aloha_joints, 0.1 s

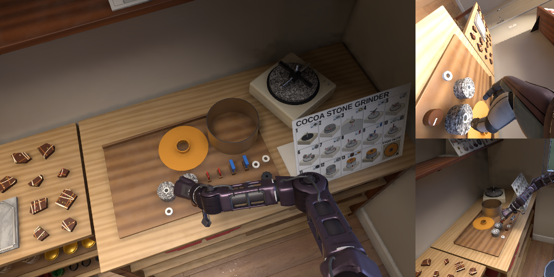R joints 34 52 -52 93 14 -51 28, 560 -314 124, 22 -41 -88, 96 26 11, 25, tips 12 13 105, 13 66 105, 5 36 62, -8 34 56, -18 33 50. Torso joints 783. Base. Camera 267 -53 1156, 27 -39 -88, -89 -45 -7
[0.587, 0.901, -0.900, 1.615, 0.238, -0.886, 0.488, 0.32, 0.012, 0.013, 0.105, 0.013, 0.066, 0.105, 0.005, 0.036, 0.062, -0.008, 0.034, 0.056, -0.018, 0.033, 0.050, 0.783, 0.000, 0.000, 0.000]

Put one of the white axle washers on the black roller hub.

[0.642, 0.777, -0.971, 1.517, 0.179, -0.865, 0.376, 0.32, 0.013, 0.014, 0.105, 0.013, 0.066, 0.106, 0.005, 0.036, 0.062, -0.008, 0.034, 0.055, -0.018, 0.033, 0.050, 0.783, 0.000, 0.000, 0.000]
